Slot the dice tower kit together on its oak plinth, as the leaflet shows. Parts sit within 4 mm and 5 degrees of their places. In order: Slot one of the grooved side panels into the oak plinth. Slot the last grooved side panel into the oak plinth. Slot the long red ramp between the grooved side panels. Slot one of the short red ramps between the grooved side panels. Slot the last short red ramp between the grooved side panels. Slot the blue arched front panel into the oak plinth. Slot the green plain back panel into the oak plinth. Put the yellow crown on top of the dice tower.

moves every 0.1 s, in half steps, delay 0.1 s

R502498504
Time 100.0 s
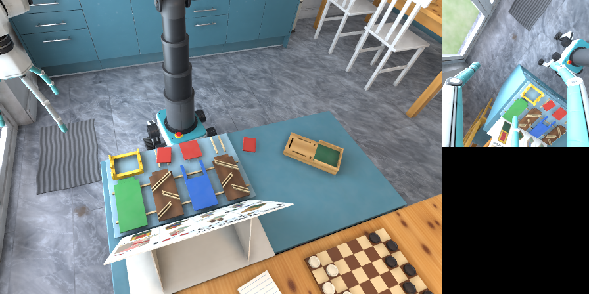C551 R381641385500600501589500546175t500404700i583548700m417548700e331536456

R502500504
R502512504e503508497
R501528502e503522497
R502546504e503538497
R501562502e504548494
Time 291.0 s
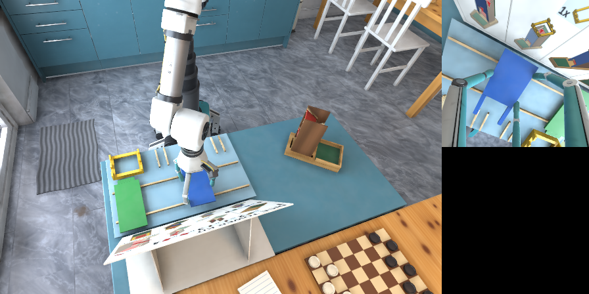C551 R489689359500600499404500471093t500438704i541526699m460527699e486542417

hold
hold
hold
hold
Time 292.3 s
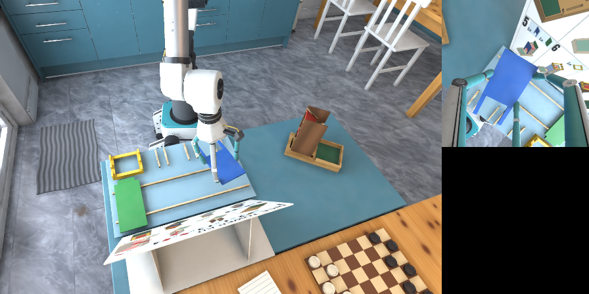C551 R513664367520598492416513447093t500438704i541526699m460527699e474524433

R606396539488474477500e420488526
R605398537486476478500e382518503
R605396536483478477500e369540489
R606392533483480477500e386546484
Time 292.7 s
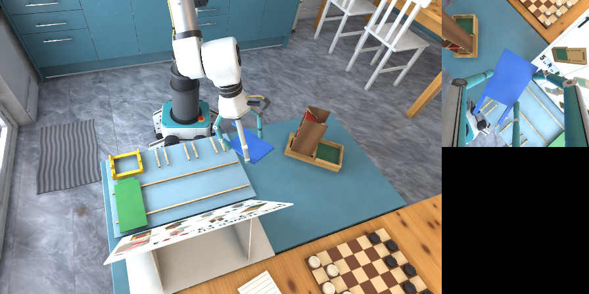C551 R531648373533594489427518435093t500438704i541526699m460527699e460522437

R608390534483480475500e417542484
R613390541481480476500e445534484
R617390545481480476500e468524487
R622390550481480476500e485518485
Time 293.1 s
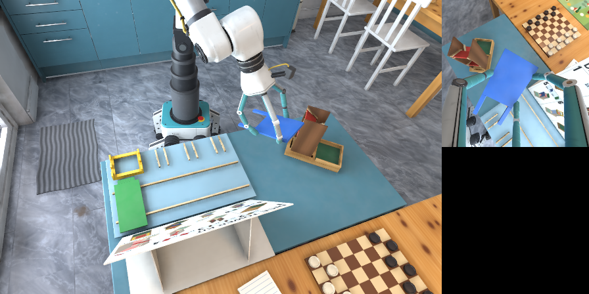C551 R547633377544588485435519426093t500438704i541526699m460527699e451526437

R624390551480480474500e492526475
R625388548477482473500e493538464
R625386547477484473500e497548451
R621386544477484471500e505554446
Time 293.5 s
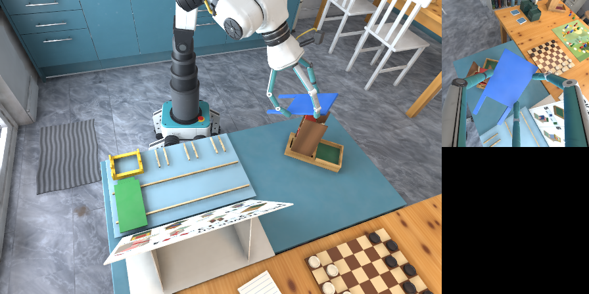C551 R567617384556580480446518418093t500438704i541526699m460526699e448528435

R618388543476486469500e518538455
R615388544473486468500e533512475
R615386549471488467500e544486496
R612404554470488465500e556464515
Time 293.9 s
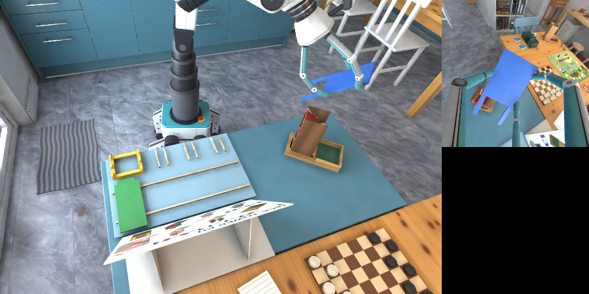C551 R586599389569568475455514412093t500438704i541526699m460526699e450532430

R609432556467490464500e574442536
R586472548473492468500e579440542
R557508536482494477500e570452535
R529532527490494487500e555472522
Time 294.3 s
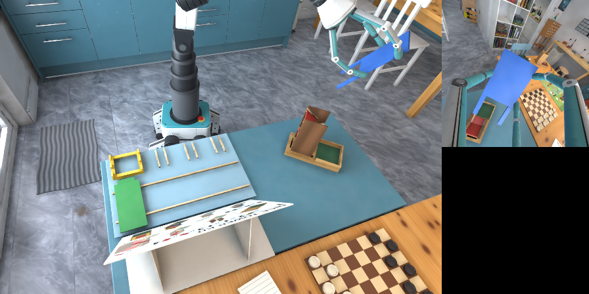C551 R606586397582548469461506408093t500438704i540526699m460526699e464521438

R513544516e545490503
R505548507498498494500e534500494
R505548502498500494500e533508486
R506558499496502495500e540512481
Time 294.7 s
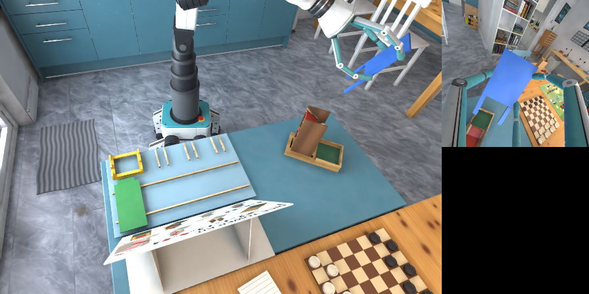C551 R609593399584544470464505407093t500438704i540526699m460526699e470518440

R512590502494502492500e561524465
R518624507493500490500e586538452
R529646516490500487500e598566425
R534658523491498484500e534674342
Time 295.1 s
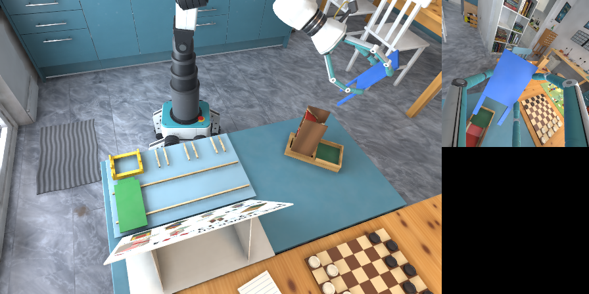C551 R609608399584543468463503407093t500437704i540526699m460526699e478523433

R529650522491498484500e484752311
R520634515493498488500e486726347
R514614518494498492500
R515586520
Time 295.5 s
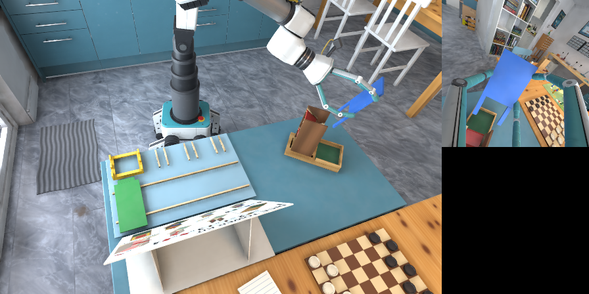C551 R613630400588535467464502407092t500437704i540526699m460526699e477555409

R508552518497500497500
hold
hold
R500504504
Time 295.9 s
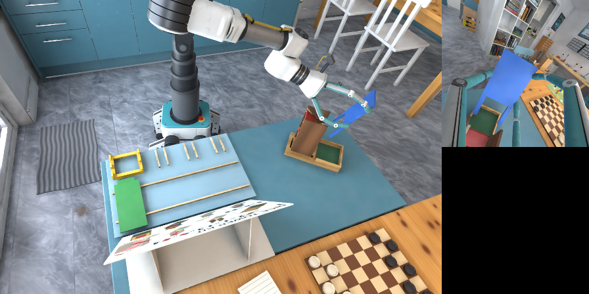C551 R615638402588533467464501407092t500437704i540526699m460526699e476568404

Re501510497
R498498501
hold
hold
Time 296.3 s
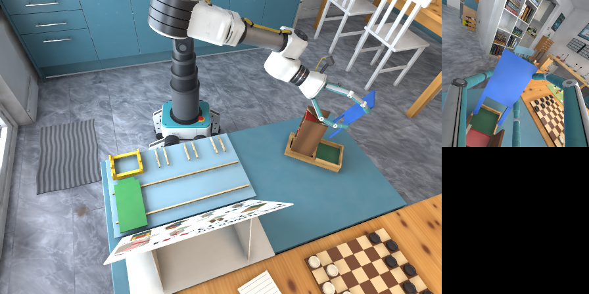C551 R615639402588533467464501407092t500437704i540526699m460526699e476570404

R489494496498502496500e476544491
R484494494498502494500e457570486
R484496498e454592485
R491498508497500493500e457596486
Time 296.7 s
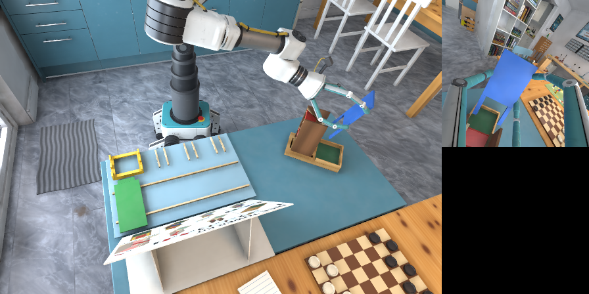C551 R613639401588531465463500407092t500437704i540526699m460526699e471577402

R491496508497500493500e459592491
R490494507497500493500e463590496
R487494506497500493500e461590500
R489496509497498493500e462598503
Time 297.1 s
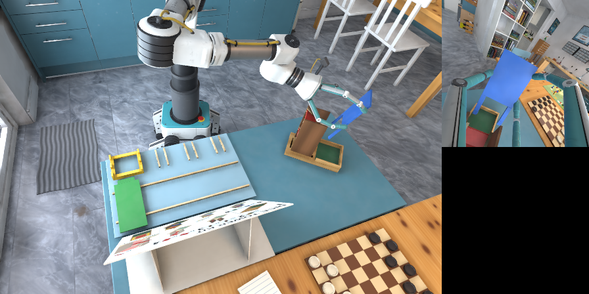C551 R612639401589528465463500407092t500437704i540526699m461526699e465591401

R483494501496500491500
R475492493493502490500
R475496498495502489500e445648530
R486502517497498488500e457680542
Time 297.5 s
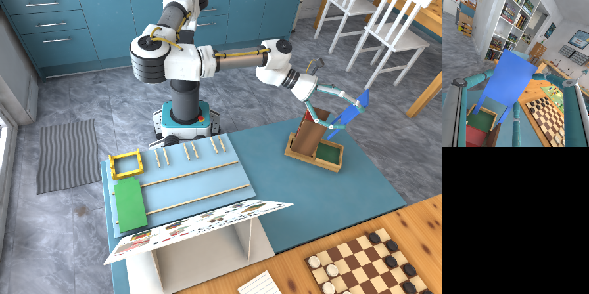C551 R609638400590523463462499407092t500437704i540526699m461526699e458605403

R495506528499496487500e470678548
R496506532499494487500e476652550
R493502525499496487500e479620548
R486498519497498488500e477596547
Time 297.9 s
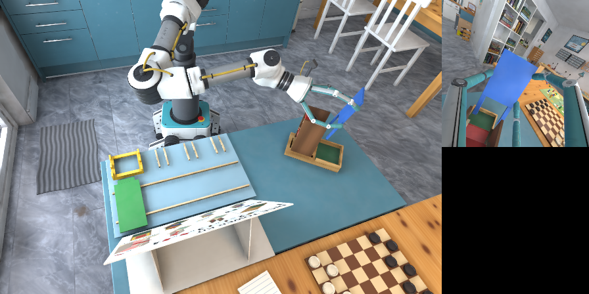C551 R608639403592517464464500407092t500437704i540525699m461526699e453630410

R475498517495498483500e468622573
R463502520491498473500e458660614
R460514519490500472500e457666632
R468530516492500477500e467634621
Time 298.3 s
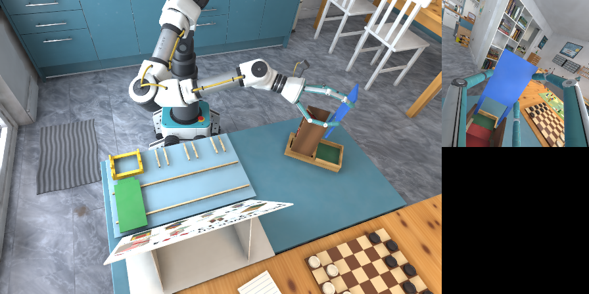C551 R605639405593508465464501407092t500437704i540525699m461526699e450644418

R481544512496500485500e480590591
R493554505497498493500e488552558
R498558501499496498500
R502544499
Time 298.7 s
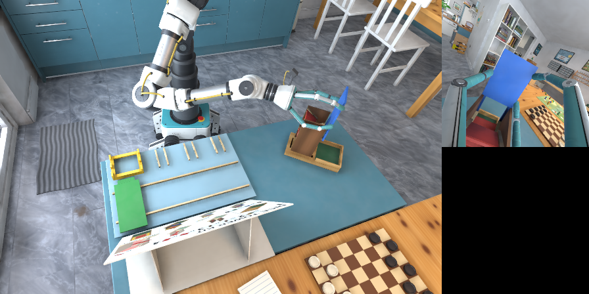C551 R602645407594500465465501406092t500437704i540525699m461526699e446662435

R500528500
hold
hold
hold
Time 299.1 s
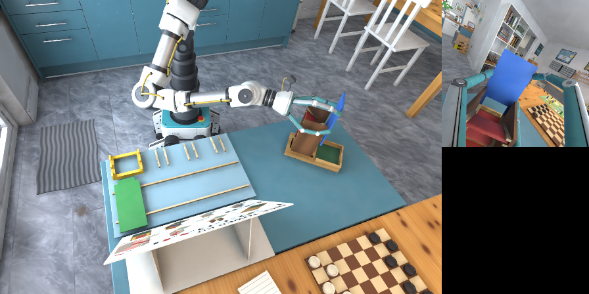C551 R602650406594500466466501406092t500437704i540525699m461526699e445663437

hold
R499494503
R497480503
R495464504
R494448502
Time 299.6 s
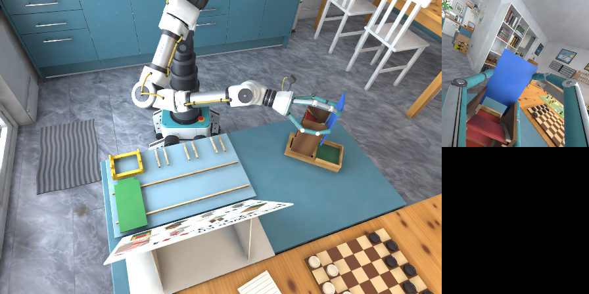C551 R602649406594500466466501406092t500437704i540525699m461526699e445663437

R496440502
R496432502
R496428502
R497416503
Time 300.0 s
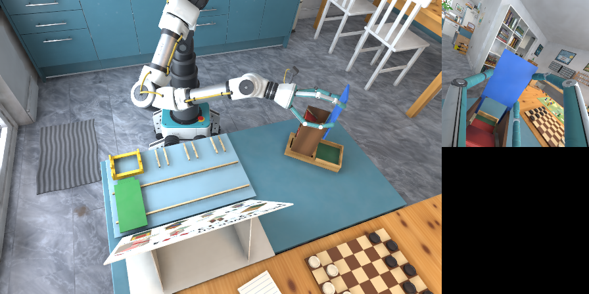C551 R602639406594500466466501406092t500437704i540525699m461526699e446659432

R500400504
R501386502
R499376503
R497376503e533448449
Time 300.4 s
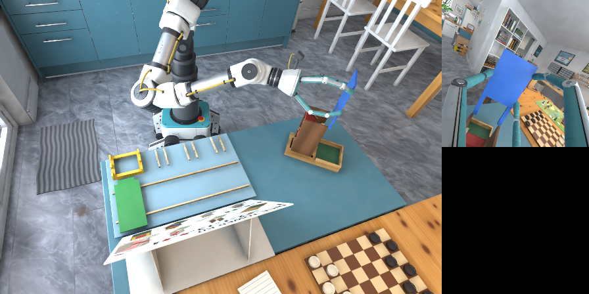C551 R602623406594500466466501406092t500437704i540525699m461526699e449652424

R497380503e532450453
R499396503e532458462
R499414503
R499442503
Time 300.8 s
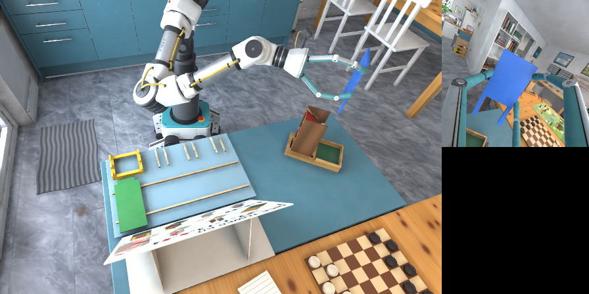C551 R602607406594501466466501406092t500437704i540525699m461526699e454645418

hold
hold
hold
hold
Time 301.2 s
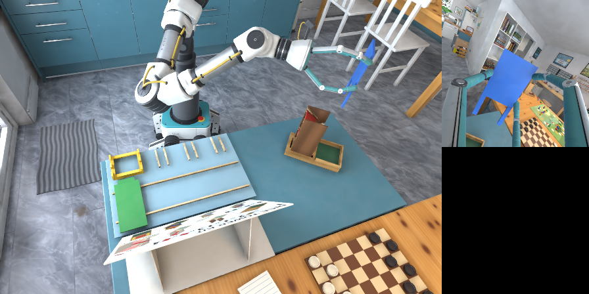C551 R602603406594500466466501406092t500437704i540525699m461526699e455643416

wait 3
R498500505
R495504509500498500500
R494508511501494502500
R490512513501492502500
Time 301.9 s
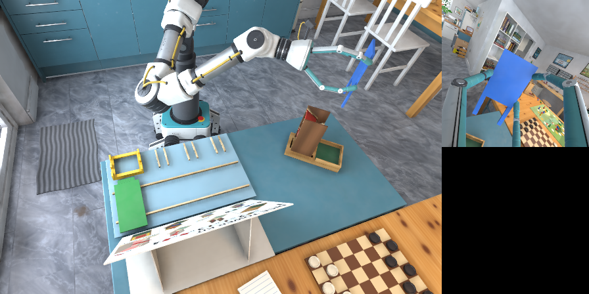C551 R602604407594500466466501406092t500437704i540525699m461526699e454643416

R489514516501490502500
R486516519501488502500
R483518522502488504500
R482518525502486504500
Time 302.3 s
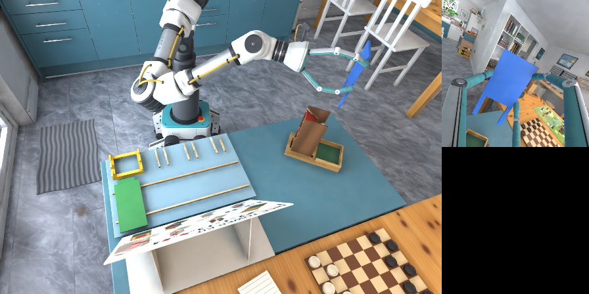C551 R600606409596502471471501404092t500437704i540525699m461526699e450642417

R480518528502484504500e449460498
R480516528500482504500
R478514529500482504500
R476510530500482504500
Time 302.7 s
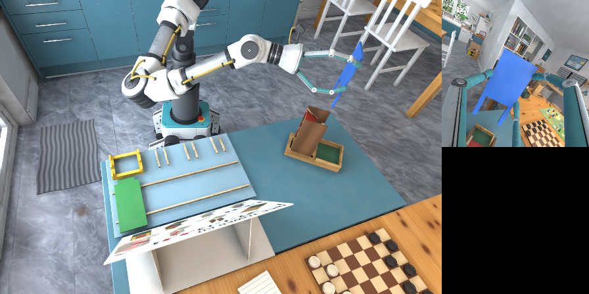C551 R598610413598504479479501402092t500437704i540525699m461526699e443636417

R476506530501482506500
R476504530501482506500
R478498529501482506500e454416489
R480494528501484506500e460410489
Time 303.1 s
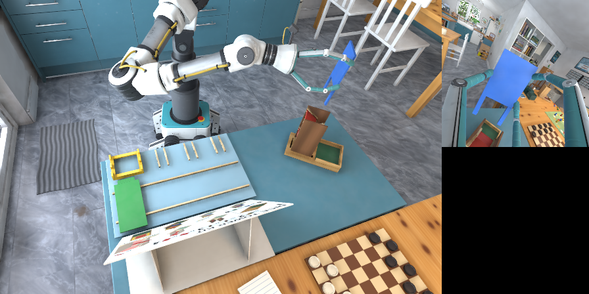C551 R594612418599508489489501401092t500437704i540525699m461526699e436626416

R481490526501486506500e469402489
R484486524501486506500e473396488
R486482523501488506500
R492478521501490506500e484386489
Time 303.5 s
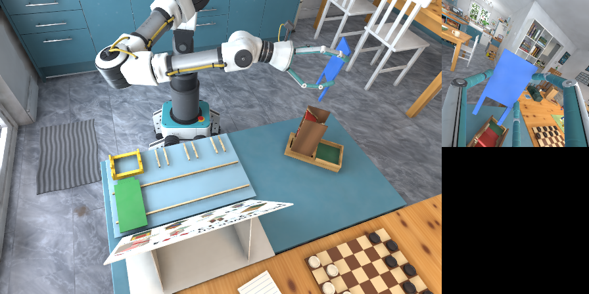C551 R591611422599511497496501400092t500437704i540525699m461526699e431613415

R495474519500492504500e492382491
R501472517500492504500e499376492
R504472515500494504500e507382495
R508474509501496506500e512386497
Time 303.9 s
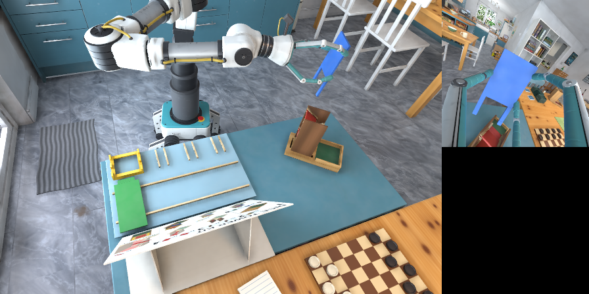C551 R590607425599514501501501400092t500437704i540525699m461526699e430595414

R512474508e518392501
R516476506501500506500e523400503
R519478503501504506500e529412503
R523478497501504506500e535422505
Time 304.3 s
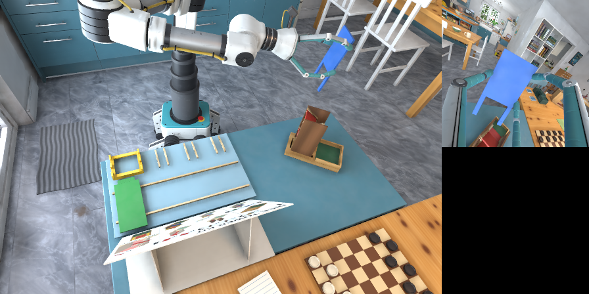C551 R591604425598517503503501400092t500437704i540525699m461526699e432579414

R525478493500506504500e538424503
R530478489500508504500e544426505
R534482488501510506500e548428505
R537486484499510507500e553432506
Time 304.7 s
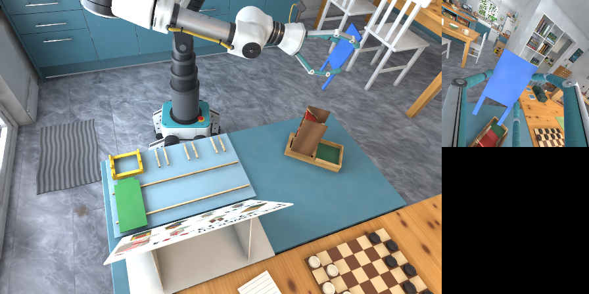C551 R595601424598520500500501400092t500437704i540525699m461526699e438564415

R538490482499512507500e556438504
R538496477501514506500e559442505
R539500474501516506500e563448505
R540506472500516504500e565454505
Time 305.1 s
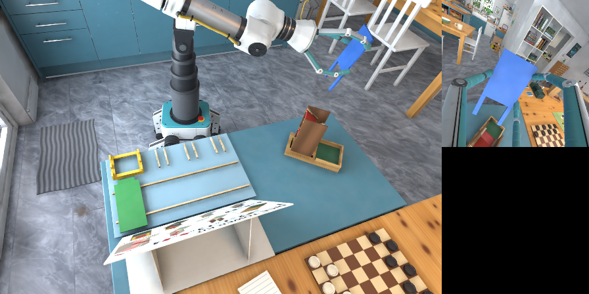C551 R602600419597525494493501400092t500437704i540525699m461526699e449550418

R540512472500518504500e566462502
R537518469500518504500e565470500
R536522467501518506500e565478498
R533526466501518506500e564484497
